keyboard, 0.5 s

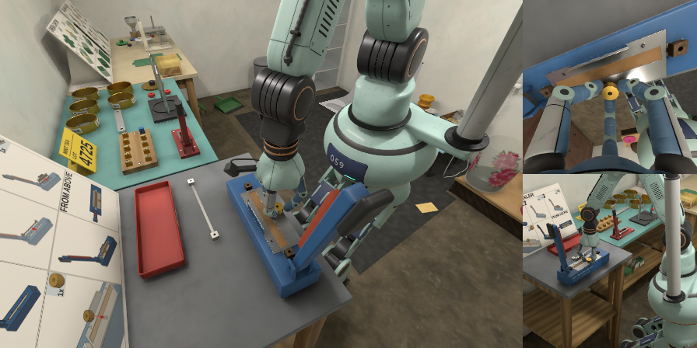R 29 419 357, 0 100 0, 41 0 91, 25, tips 0 -20 147, 18 11 147, -18 10 147. Base. Camera 498, -1 67 74, 100 2 0

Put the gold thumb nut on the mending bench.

> x20 thumb 0 16 -8 index -19 -12 -12 middle 20 -12 -13
